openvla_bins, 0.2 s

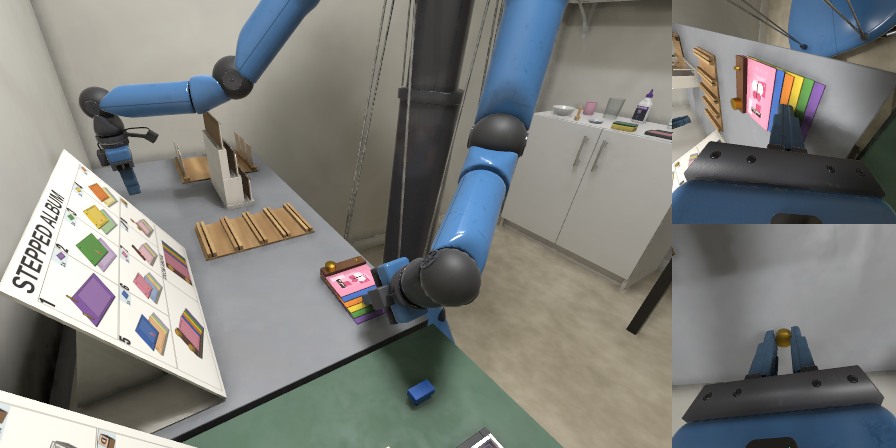R -554 -100 916, 2 82 57, 51 48 -72, 22. L 67 139 632, -36 31 88, 34 92 -19, 0. Base. Camera 458, 2 -87 -50

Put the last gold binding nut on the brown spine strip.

140 119 103 133 87 100 24 128 128 128 128 128 128 0 128 128 128
